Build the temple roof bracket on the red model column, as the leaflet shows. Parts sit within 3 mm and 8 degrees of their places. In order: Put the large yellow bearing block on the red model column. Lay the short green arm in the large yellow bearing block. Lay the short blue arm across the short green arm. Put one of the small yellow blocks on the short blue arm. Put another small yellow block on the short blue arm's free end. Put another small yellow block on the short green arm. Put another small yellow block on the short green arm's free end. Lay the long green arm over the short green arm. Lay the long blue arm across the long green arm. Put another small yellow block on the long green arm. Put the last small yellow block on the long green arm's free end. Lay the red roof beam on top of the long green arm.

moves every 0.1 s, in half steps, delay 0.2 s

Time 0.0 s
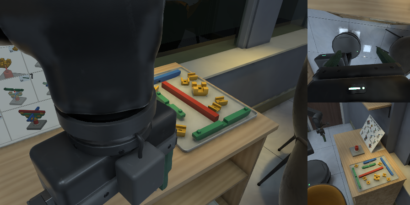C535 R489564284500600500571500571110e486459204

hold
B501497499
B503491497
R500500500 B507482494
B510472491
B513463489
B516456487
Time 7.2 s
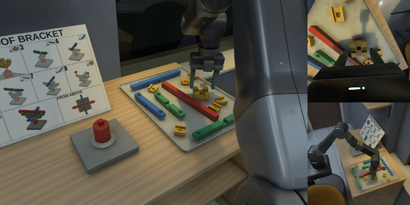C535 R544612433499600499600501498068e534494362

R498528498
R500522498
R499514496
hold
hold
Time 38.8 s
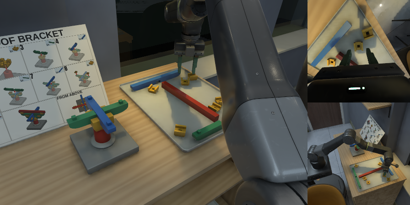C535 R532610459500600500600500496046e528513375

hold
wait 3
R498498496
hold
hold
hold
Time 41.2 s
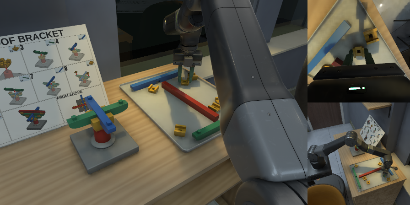C535 R531619459500600500600500496033e527517377

R500484498
R499472496
R499462496
R500456498
R500460498
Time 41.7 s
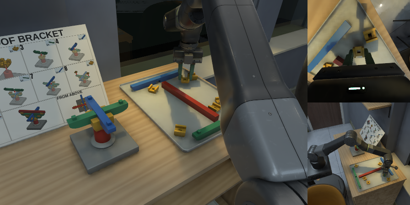C535 R531614459500600500600500496033e527514376

R502468498
R502480498
R500490498
hold
hold
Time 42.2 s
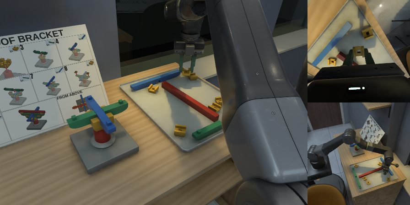C535 R532608459500600500600500496033e528511374

hold
R495494493
R488488485500498500500
R475476475500494500500
R463466464500490500500
R451458452500488500500
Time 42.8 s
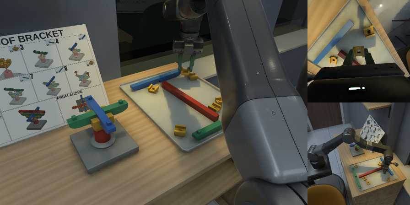C535 R529605457500600500600500498033e526508372

R442452441500486500500
R437450436500484500500
R435450432500482500500
R435452432500482500500
R433454432500484500500
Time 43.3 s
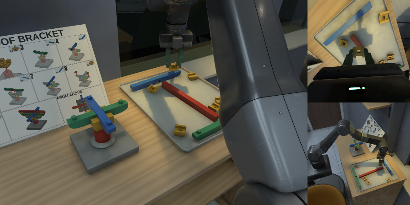C535 R514593441500600500599500512033e520493358

R432458430500484500500
R432460428500484500500
R430464428498484500500
R428468429498484500500
R428472427500484500500
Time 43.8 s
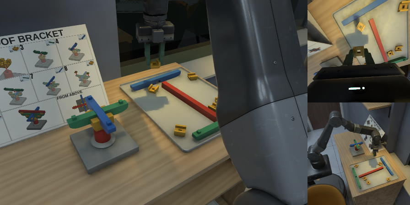C535 R495582423500600501596500527033e514481342

R430476424500484500500
R429484422500482502500
R427492423500482502500
R425496423500484500500
R428500425498484500500
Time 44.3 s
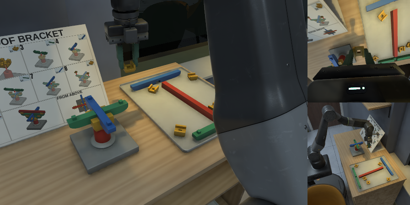C535 R475577403500600501591500542033e509474328

R430504428498484500500
R435508434500486500500
R445514447500490502500
R461520461500494502500
R479524479
